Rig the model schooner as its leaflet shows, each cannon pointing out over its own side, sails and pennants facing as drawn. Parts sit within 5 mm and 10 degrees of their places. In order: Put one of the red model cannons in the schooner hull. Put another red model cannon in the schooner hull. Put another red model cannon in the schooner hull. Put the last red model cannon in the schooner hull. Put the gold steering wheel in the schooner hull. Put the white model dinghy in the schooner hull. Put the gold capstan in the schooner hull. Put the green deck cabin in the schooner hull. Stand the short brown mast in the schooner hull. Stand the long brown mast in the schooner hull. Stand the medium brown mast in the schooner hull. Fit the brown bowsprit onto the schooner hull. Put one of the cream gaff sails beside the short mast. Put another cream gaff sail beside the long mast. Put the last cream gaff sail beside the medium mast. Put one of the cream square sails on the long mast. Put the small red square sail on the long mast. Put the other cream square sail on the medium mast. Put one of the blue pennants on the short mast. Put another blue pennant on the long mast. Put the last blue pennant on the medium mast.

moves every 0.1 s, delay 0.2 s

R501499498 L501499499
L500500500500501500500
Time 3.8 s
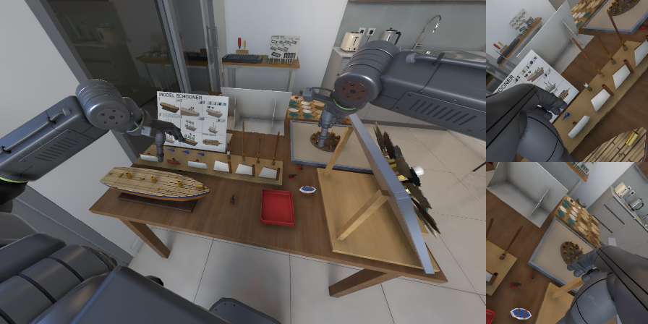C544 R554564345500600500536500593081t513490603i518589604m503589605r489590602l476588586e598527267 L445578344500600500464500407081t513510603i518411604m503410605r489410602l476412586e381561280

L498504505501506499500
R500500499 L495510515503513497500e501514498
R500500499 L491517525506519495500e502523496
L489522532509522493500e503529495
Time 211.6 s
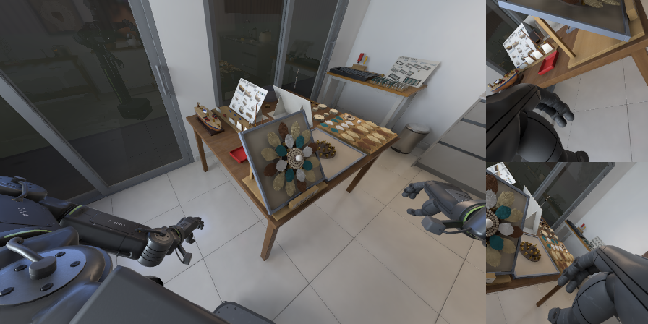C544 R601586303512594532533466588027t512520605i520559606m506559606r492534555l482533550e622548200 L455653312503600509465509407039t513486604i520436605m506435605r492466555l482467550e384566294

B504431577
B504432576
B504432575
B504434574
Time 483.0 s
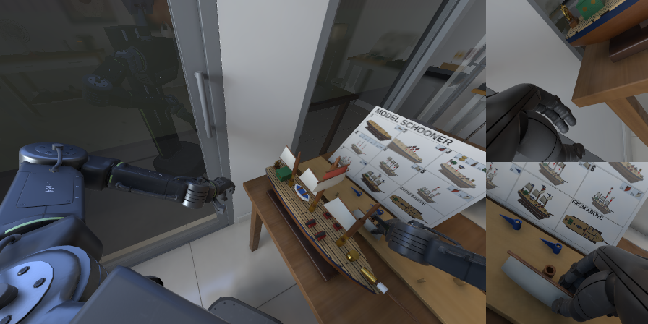C544 R609633306494597525591495540004t513529605i520546606m506546606r492534556l482533550e625561226 L484633341509598515450517415021t513477605i519443605m505444605r492466555l482468550e400562308

Rt501518494i499495498m500492497r500500497l501500498
Rt502518493i498493497m499491496
Rm499491495l501500498
R500498500r500500498l501500498
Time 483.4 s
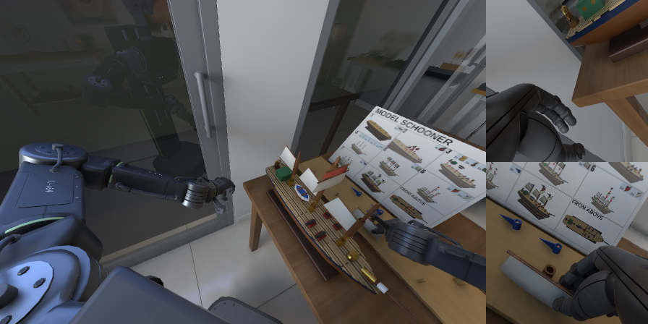C544 R609633306494597525591495540002t513532605i520546606m506546606r492534554l482533549e625561226 L484633341509598515450517415021t513477605i519443605m505444605r492466555l482468550e400562308

R500490500r500500498
R499479500i499493497r500500498l500500498
R495467499500496500500e503486490
R489458497500491500500t501516494r500500498l500500498e503482486
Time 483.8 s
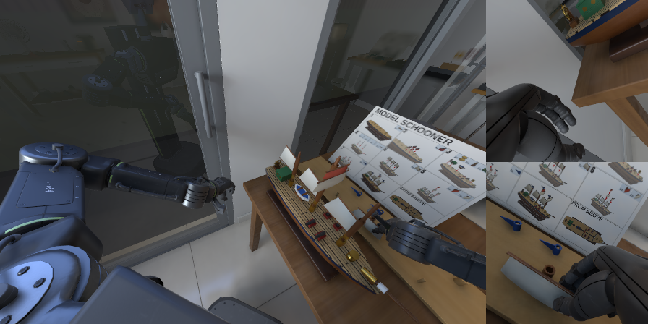C544 R609633306494597525591495541001t513532605i519546606m505545606r492533552l483533547e625561225 L484633341509598515450517415021t513477605i519443605m505444605r492466555l482468550e400562308

R482451494500484500500
R478446493499480500500
R476443492499477501500i499492497m500492496r500501498l500501499
R476442491499476501500
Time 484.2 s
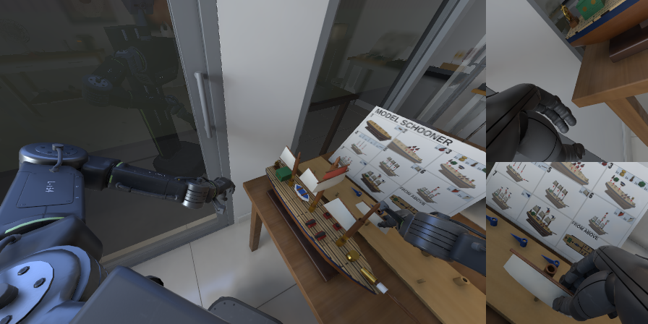C544 R605618305491597524586495551001t513532605i520547605m505545606r492533550l482533545e626556221 L484633341509598515450517415021t513477605i519443605m505444605r492466555l482468550e400562308

R478443491499475501500
R479444491500475500500
R480445491500475501500
R481446491499475501500
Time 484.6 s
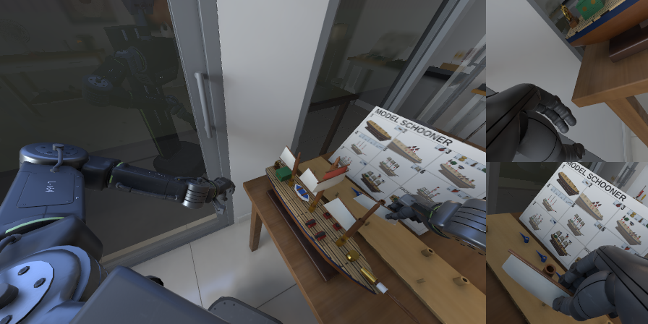C544 R598601303485597520571496570001t513532605i520546605m506545606r492534548l482534544e626551212 L484633341509598515450517415021t513477605i519443605m505444605r492466555l482468550e400562308

R481446491499475501500
R480447491499475501500
R480448491500475501500
R481450491500475501500e498486502
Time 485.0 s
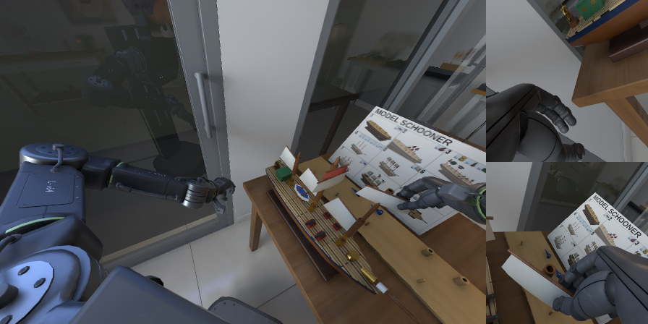C544 R591580300479597513545497589001t513532605i520546605m506545606r492534548l482534544e626548207 L484633341509598515450517415021t513477605i519443605m505444605r492466555l482468550e400562308

R482453491499475501500e499486504
R482457492499475501500e499485506
R483462493499475501500
R483466494499475501500
